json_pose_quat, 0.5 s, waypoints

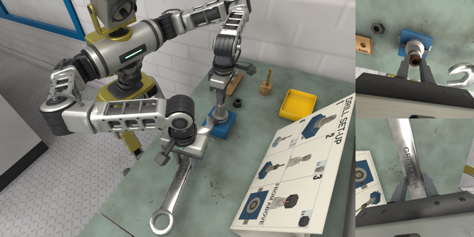R 537 -135 150, 0 -1 -100, -90 -45 0, 37. L 437 130 155, 0 0 -100, 34 -94 0, 24. Base. Camera 807 -340 713, -55 39 -74, 66 74 -9
{"right": {"position": [0.537, -0.135, 0.150], "rotation": [0.002, 0.850, -0.527, 0.003], "gripper": 0.037}, "left": {"position": [0.437, 0.130, 0.155], "rotation": [0.001, -0.985, -0.175, 0.002], "gripper": 0.024}, "base": [0.000, 0.000, 0.000]}

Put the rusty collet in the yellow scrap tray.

{"right": {"position": [0.536, -0.135, 0.153], "rotation": [0.001, 0.850, -0.527, 0.002], "gripper": 0.027}, "left": {"position": [0.459, 0.170, 0.190], "rotation": [0.001, -0.985, -0.175, -0.006], "gripper": 0.015}}
